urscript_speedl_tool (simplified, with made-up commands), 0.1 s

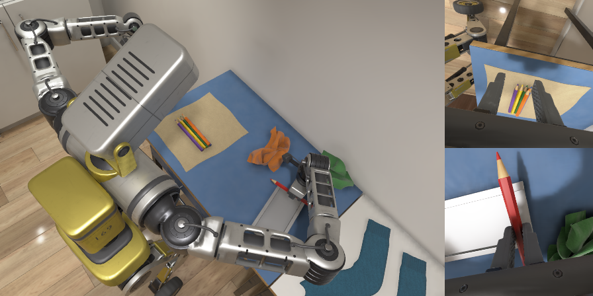R 348 937 409, 0 100 0, 58 0 82, 13. L -173 865 807, 22 94 -26, 77 0 63, 39. Base. Camera 1789, 9 85 52, 99 -11 0

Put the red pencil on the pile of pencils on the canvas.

right: speedl(in_tool([0.136, -0.001, -0.048, 0.00, -0.01, 0.08]), a=5)
right: rq_move(235)
left: speedl(in_tool([0.000, 0.000, 0.000, 0.00, 0.00, 0.00]), a=5)
left: rq_move(165)
set_base([0.000, 0.000, 0.00])
